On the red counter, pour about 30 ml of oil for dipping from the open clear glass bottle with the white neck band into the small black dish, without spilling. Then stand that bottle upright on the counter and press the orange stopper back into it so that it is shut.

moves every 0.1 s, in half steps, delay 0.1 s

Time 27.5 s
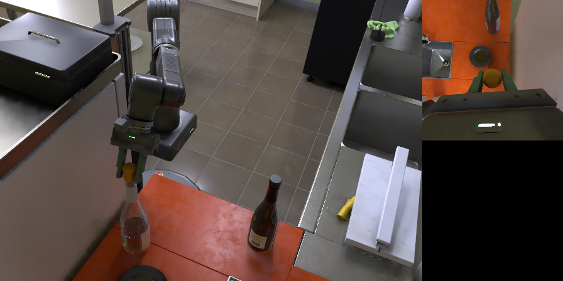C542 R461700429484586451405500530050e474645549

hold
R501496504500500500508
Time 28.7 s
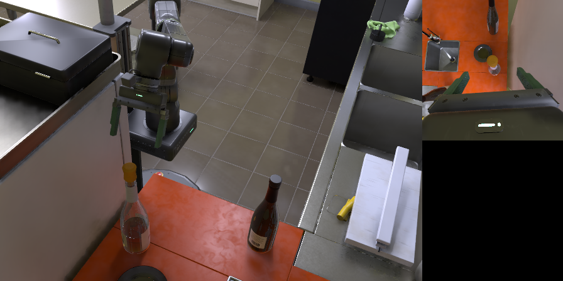C542 R465677442485586451405500530110e473640562

hold
hold
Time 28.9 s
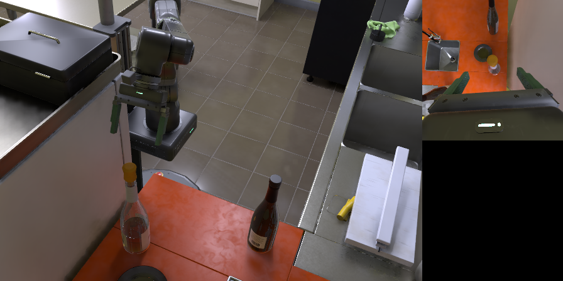C542 R465676442485586451405500530110e473640562

hold
hold
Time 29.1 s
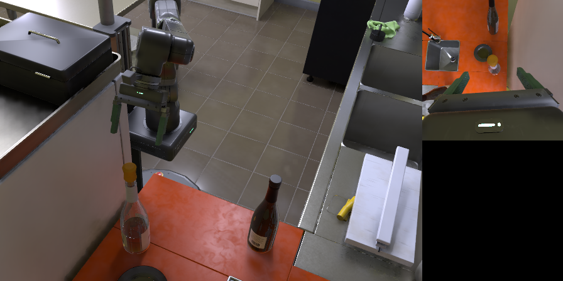C542 R465676442485586451405500530110e473640562

hold
hold
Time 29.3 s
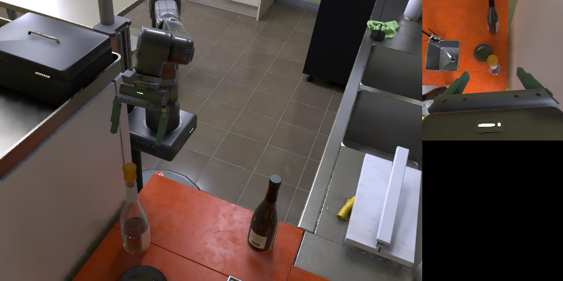C542 R465676442485586451405500530110e473640562

hold
hold
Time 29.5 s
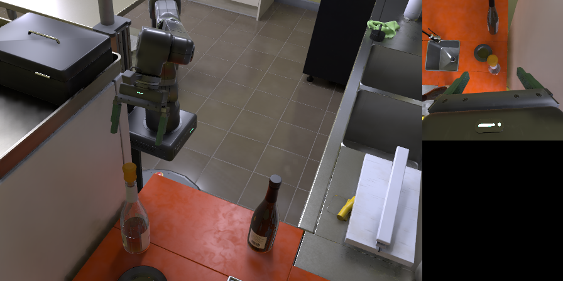C542 R465676442485586451405500530110e473640562

hold
hold
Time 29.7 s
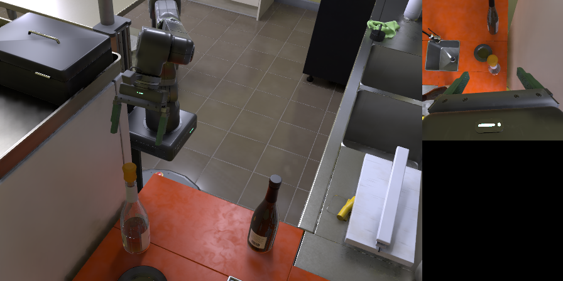C542 R465676442485586451405500530110e473640562

hold
hold
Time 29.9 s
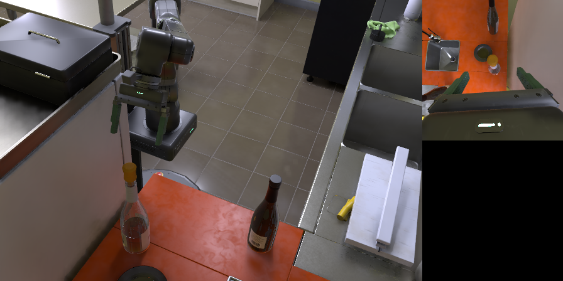C542 R465676442485586451405500530110e473640562

hold
hold
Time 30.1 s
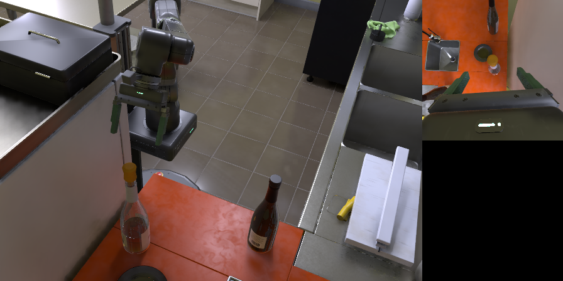C542 R465676442485586451405500530110e473640562

hold
hold
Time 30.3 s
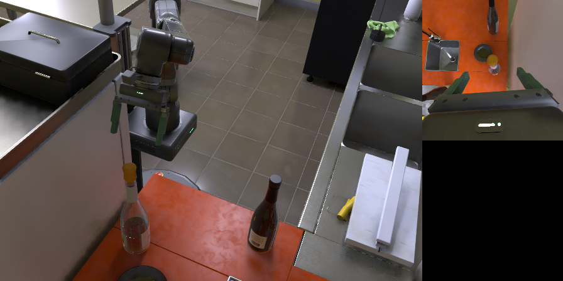C542 R465676442485586451405500530110e473640562

done
